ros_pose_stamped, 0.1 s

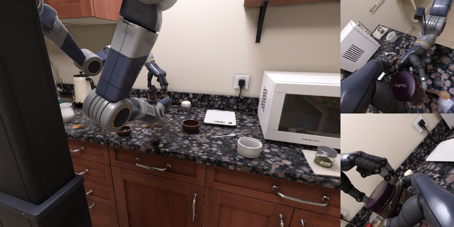R 537 0 141, 66 75 -10, 75 -66 1, 71, tips 16 3 124, 24 88 125, 6 88 124, -10 43 55, -22 41 51. L 547 7 193, 1 2 -100, 29 96 2, 66, tips 20 -8 125, 22 -91 126, 5 -87 125, -10 -43 56, -22 -42 51. Base. Camera -318 -388 409, 88 32 -35, 34 -94 -1
right_pose: {position: {x: 0.5370, y: -0.0004, z: 0.1412}, orientation: {x: -0.673, y: -0.308, z: -0.615, w: 0.273}}
right_gripper: {position: 0.0705}
right_thumb: {thumb_x: 0.0157, thumb_y: 0.0026, thumb_z: 0.1244}
right_index: {index_x: 0.0239, index_y: 0.0882, index_z: 0.1255}
right_middle: {middle_x: 0.0061, middle_y: 0.0880, middle_z: 0.1244}
right_ring: {ring_x: -0.0102, ring_y: 0.0427, ring_z: 0.0555}
right_little: {little_x: -0.0219, little_y: 0.0414, little_z: 0.0511}
left_pose: {position: {x: 0.5473, y: 0.0067, z: 0.1928}, orientation: {x: 0.144, y: 0.989, z: 0.011, w: 0.001}}
left_gripper: {position: 0.0662}
left_thumb: {thumb_x: 0.0199, thumb_y: -0.0076, thumb_z: 0.1247}
left_index: {index_x: 0.0222, index_y: -0.0907, index_z: 0.1256}
left_middle: {middle_x: 0.0046, middle_y: -0.0869, middle_z: 0.1253}
left_ring: {ring_x: -0.0100, ring_y: -0.0434, ring_z: 0.0558}
left_little: {little_x: -0.0218, little_y: -0.0418, little_z: 0.0513}
base: {forward: 0.0000, left: 0.0000, turn_left: 0.000}

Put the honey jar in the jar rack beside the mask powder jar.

right_pose: {position: {x: 0.5374, y: -0.0007, z: 0.1414}, orientation: {x: -0.668, y: -0.314, z: -0.611, w: 0.286}}
right_gripper: {position: 0.0558}
right_thumb: {thumb_x: 0.0202, thumb_y: 0.0425, thumb_z: 0.1183}
right_index: {index_x: 0.0226, index_y: 0.0693, index_z: 0.1245}
right_middle: {middle_x: 0.0062, middle_y: 0.0701, middle_z: 0.1221}
right_ring: {ring_x: -0.0106, ring_y: 0.0423, ring_z: 0.0564}
right_little: {little_x: -0.0212, little_y: 0.0405, little_z: 0.0520}
left_pose: {position: {x: 0.5433, y: 0.0070, z: 0.1920}, orientation: {x: 0.075, y: 0.997, z: 0.011, w: 0.000}}
left_gripper: {position: 0.0515}
left_thumb: {thumb_x: 0.0060, thumb_y: -0.0426, thumb_z: 0.1167}
left_index: {index_x: 0.0238, index_y: -0.0712, index_z: 0.1254}
left_middle: {middle_x: 0.0073, middle_y: -0.0699, middle_z: 0.1223}
left_ring: {ring_x: -0.0101, ring_y: -0.0437, ring_z: 0.0556}
left_little: {little_x: -0.0214, little_y: -0.0417, little_z: 0.0513}
base: {forward: 0.0000, left: -0.0001, turn_left: 0.000}
